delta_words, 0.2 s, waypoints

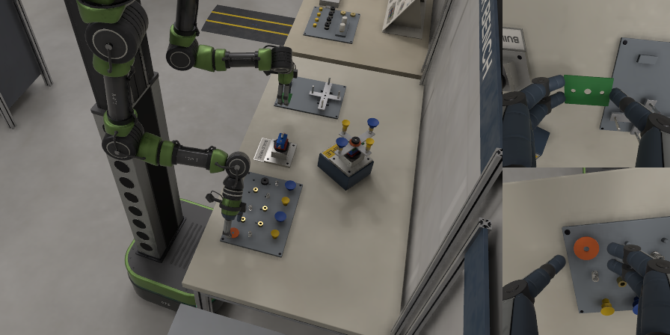R -52 1315 868, 0 100 0, 29 0 96, 52, tips 0 -35 146, 12 34 146, -12 34 147. L 144 1255 1425, 5 100 -3, 29 1 96, 53, tips 0 37 145, 12 -33 146, -12 -33 146. Base. Camera 1374, 1 76 65, 100 -1 0

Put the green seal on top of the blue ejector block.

R right 0 tipaway 0 open 1t500500500i500500501m500500500 L left 8 up 16 near 72 tipnear 1 ccw 1 tipright 1 close 15t500491499i500507499m500507499 B500500500
